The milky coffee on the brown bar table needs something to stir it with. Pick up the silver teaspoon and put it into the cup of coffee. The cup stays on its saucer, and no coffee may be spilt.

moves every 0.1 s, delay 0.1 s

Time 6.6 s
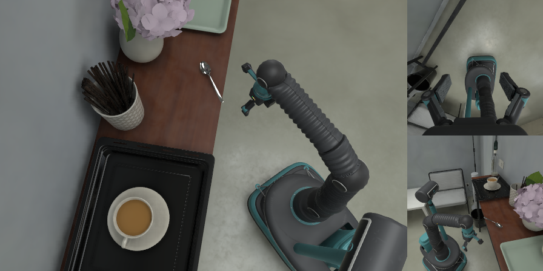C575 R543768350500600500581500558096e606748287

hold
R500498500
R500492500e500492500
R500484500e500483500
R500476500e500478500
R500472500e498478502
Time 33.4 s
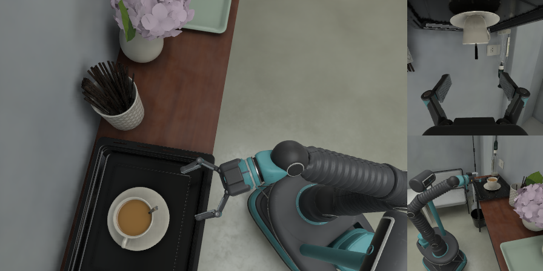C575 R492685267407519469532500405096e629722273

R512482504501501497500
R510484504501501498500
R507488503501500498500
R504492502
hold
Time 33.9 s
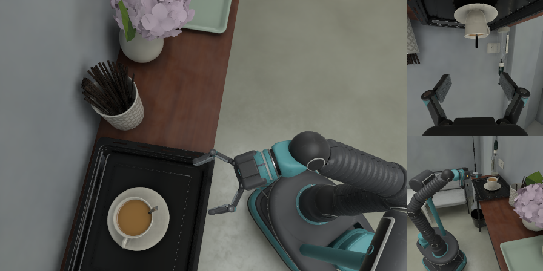C575 R497677269408524470531500405096e626722273

hold
hold
hold
hold
hold
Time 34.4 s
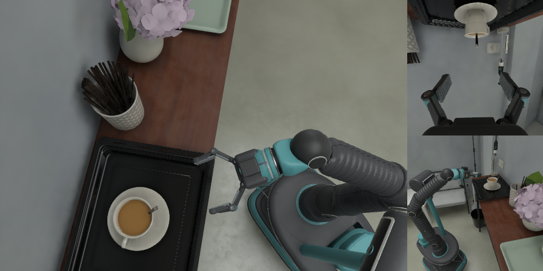C575 R497677269408524470531500405096e626722273

hold
hold
hold
hold
hold
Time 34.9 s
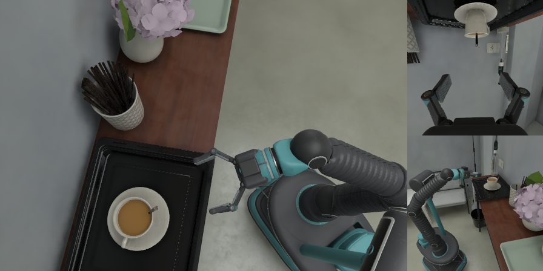C575 R497677269408524470531500405096e626722273

hold
hold
hold
hold
hold
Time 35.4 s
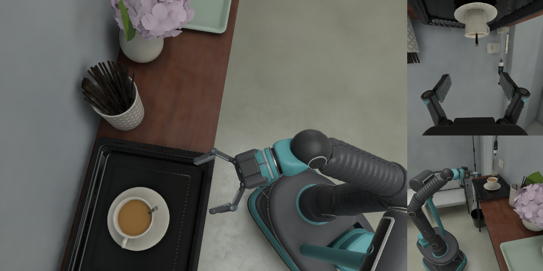C575 R497677269408524470531500405096e626722273

done
